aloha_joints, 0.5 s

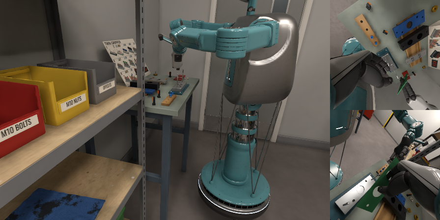R joints 103 43 -91 110 111 -57 -28, 430 -74 1024, 0 0 -100, 0 100 0, 5, tips 15 33 124, 15 61 125, 6 44 74. L joints 89 58 -84 118 115 -52 142, 430 71 1051, 2 -100 -9, 4 -9 99, 19, tips 15 -30 124, 24 -63 125, 6 -63 125. Torso joints 294. Base. Camera 403 1172 1210, 7 -92 -37, -100 -8 3
[1.561, 1.010, -1.459, 2.061, 2.003, -0.907, 2.485, 0.19, 0.015, -0.030, 0.124, 0.024, -0.063, 0.125, 0.006, -0.063, 0.125, 1.797, 0.745, -1.596, 1.911, 1.933, -0.993, -0.492, 0.05, 0.015, 0.033, 0.124, 0.015, 0.061, 0.125, 0.006, 0.044, 0.074, 0.294, 0.000, 0.000, 0.000]

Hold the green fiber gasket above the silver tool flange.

[1.772, 0.841, -1.500, 2.006, 1.978, -1.139, 2.801, 0.16, 0.015, -0.032, 0.124, 0.024, -0.062, 0.125, 0.006, -0.061, 0.125, 1.799, 0.746, -1.596, 1.912, 1.933, -0.994, -0.492, 0.04, 0.015, 0.033, 0.124, 0.015, 0.061, 0.125, 0.006, 0.044, 0.074, 0.293, 0.000, 0.000, 0.000]
